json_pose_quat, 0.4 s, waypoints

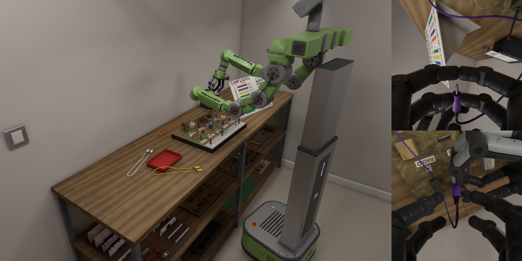R 659 32 262, 17 31 -94, 8 94 32, 30, tips 18 -22 146, 18 23 146, -18 23 146, -18 -23 146. L 633 44 210, 16 -89 -42, 90 31 -31, 0, tips 18 7 129, 18 -4 129, -18 -10 129, -18 12 130. Base. Camera -598 1426 921, 64 -61 -47, -69 -72 0
{"right": {"position": [0.659, 0.032, 0.262], "rotation": [0.077, 0.052, 0.983, 0.160], "gripper": 0.030, "thumb": [0.018, -0.022, 0.146], "index": [0.018, 0.023, 0.146], "middle": [-0.018, 0.023, 0.146], "ring": [-0.018, -0.023, 0.146]}, "left": {"position": [0.633, 0.044, 0.210], "rotation": [0.348, 0.421, 0.729, -0.412], "gripper": 0.000, "thumb": [0.018, 0.007, 0.129], "index": [0.018, -0.004, 0.129], "middle": [-0.018, -0.010, 0.129], "ring": [-0.018, 0.012, 0.130]}, "base": [0.000, 0.000, 0.000]}

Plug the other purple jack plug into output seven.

{"right": {"position": [0.666, 0.033, 0.259], "rotation": [0.080, 0.053, 0.982, 0.161], "gripper": 0.026, "thumb": [0.018, -0.021, 0.147], "index": [0.018, 0.021, 0.146], "middle": [-0.018, 0.021, 0.146], "ring": [-0.018, -0.021, 0.146]}, "left": {"thumb": [0.018, 0.001, 0.125], "index": [0.018, 0.006, 0.123], "middle": [-0.018, -0.001, 0.124], "ring": [-0.018, 0.002, 0.124]}}
